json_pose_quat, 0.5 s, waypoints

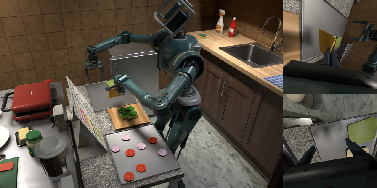R 551 -301 93, 0 0 -100, -99 -16 0, 100. L 433 -6 143, 10 -76 -64, 7 -64 77, 2. Base. Camera 601 1332 915, -21 -83 -52, -97 24 0
{"right": {"position": [0.551, -0.301, 0.093], "rotation": [0.000, 0.762, -0.647, 0.000], "gripper": 0.100}, "left": {"position": [0.433, -0.006, 0.143], "rotation": [0.422, 0.905, 0.054, 0.029], "gripper": 0.002}, "base": [0.000, 0.000, 0.000]}

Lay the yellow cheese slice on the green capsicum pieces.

{"right": {"rotation": [-0.001, 0.762, -0.647, 0.000]}, "left": {"position": [0.390, 0.103, 0.146], "rotation": [0.421, 0.906, 0.044, 0.022], "gripper": 0.004}}
